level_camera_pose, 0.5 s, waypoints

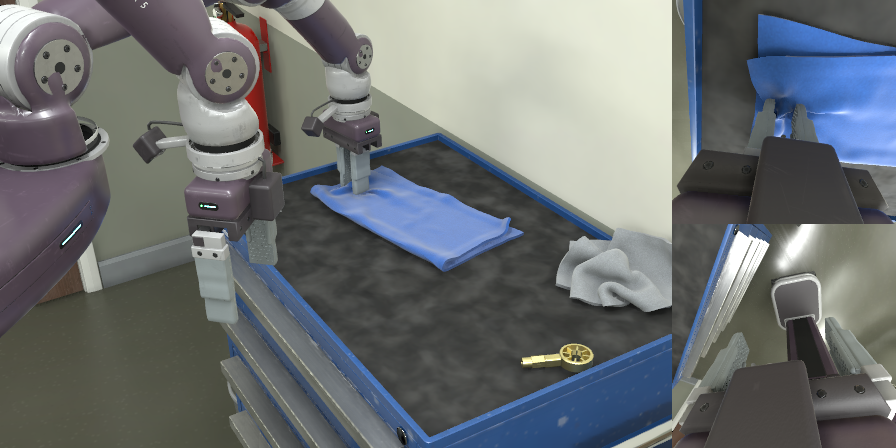R -121 483 752, 0 100 0, -30 0 -95, 94. L -12 689 1355, 0 100 0, 59 0 -81, 23. Camera 708, -3 49 87, 100 6 0
R470621438500600500470500405094 L497672589500600500559500419023

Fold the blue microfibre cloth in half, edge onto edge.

R470621439500600500470500405094 L497673589500600500559500419023
